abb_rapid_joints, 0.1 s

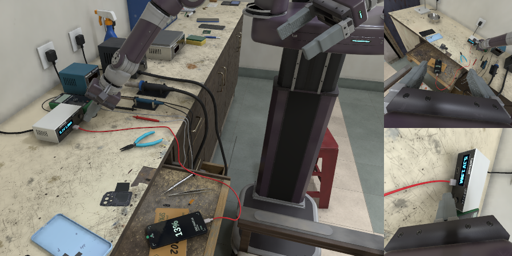R joints 60 53 76 13 70 -3 23, 334 -687 935, 27 -58 -77, 34 -69 64, 0. L joints -30 -2 37 121 -47 -37 -155, 367 -107 1241, 38 -74 -56, -87 -49 6, 94. Torso joints 905. Camera 988 -151 1437, -78 -23 -58, -27 96 -1
T_ROB_R: MoveAbsJ [60.1,52.7,76.0,12.7,70.3,-2.9,22.6], vmax, fine, tool0;
T_ROB_R: g_MoveTo 0.0;
T_ROB_L: MoveAbsJ [-30.1,-2.3,36.9,121.0,-47.3,-37.4,-154.7], vmax, fine, tool0;
T_ROB_L: g_MoveTo 94.0;
Set_torso [905.0];

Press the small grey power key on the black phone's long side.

T_ROB_R: MoveAbsJ [59.5,50.1,79.4,12.0,70.3,-3.4,23.2], vmax, fine, tool0;
